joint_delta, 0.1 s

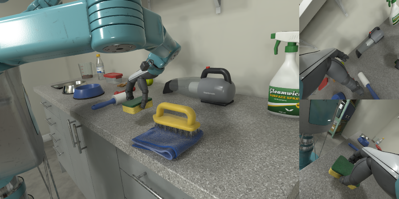R joints 106 55 -111 92 139 -65 -72, 445 -220 81, -14 9 -99, -6 99 10, 50, tips 16 14 124, 21 79 125, 4 81 125. L joints 126 8 -80 88 -98 99 -102, 473 -23 344, 0 0 -100, -100 0 0, 96, tips 15 12 123, 21 -106 124, 4 -106 125. Torso joints 315. Camera 68 -784 291, 58 76 -29, 77 -63 -11

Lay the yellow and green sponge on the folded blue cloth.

R552610458666423631674485t500503500i500496500m500498500 L499500499501499499501500
